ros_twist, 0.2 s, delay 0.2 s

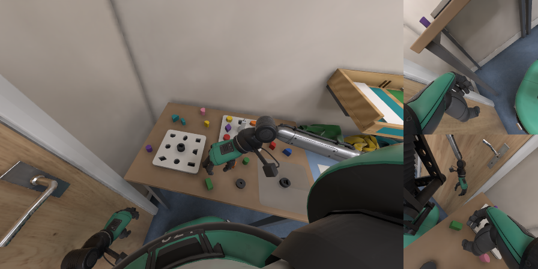R 281 -145 897, 0 0 -100, 18 98 0, 35, tips 15 22 124, 24 71 125, 6 72 125, -10 40 66, -22 39 59. L 245 238 644, 0 1 -100, -88 47 1, 40, tips 15 -19 125, 21 -74 125, 4 -74 125, -12 -75 122, -27 -77 109. Base. Camera 105 -22 1351, 60 -19 -78, -28 -96 2

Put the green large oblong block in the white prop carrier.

right_twist: {linear: {x: -0.018, y: 0.028, z: -0.046}, angular: {x: 0.02, y: 0.00, z: 0.12}}
right_gripper: {position: 0.035}
right_thumb: {thumb_x: 0.000, thumb_y: 0.000, thumb_z: 0.000}
right_index: {index_x: 0.000, index_y: 0.000, index_z: 0.000}
right_middle: {middle_x: 0.000, middle_y: 0.000, middle_z: 0.000}
right_ring: {ring_x: 0.000, ring_y: 0.000, ring_z: 0.000}
right_little: {little_x: 0.000, little_y: 0.000, little_z: 0.000}
left_twist: {linear: {x: 0.000, y: 0.000, z: 0.000}, angular: {x: 0.00, y: 0.00, z: 0.00}}
left_gripper: {position: 0.040}
left_thumb: {thumb_x: 0.000, thumb_y: 0.000, thumb_z: 0.000}
left_index: {index_x: 0.000, index_y: 0.000, index_z: 0.000}
left_middle: {middle_x: 0.000, middle_y: 0.000, middle_z: 0.000}
left_ring: {ring_x: 0.000, ring_y: 0.000, ring_z: 0.000}
left_little: {little_x: 0.000, little_y: 0.000, little_z: 0.000}
cmd_vel: {linear: {x: 0.000, y: 0.000}, angular: {z: 0.00}}
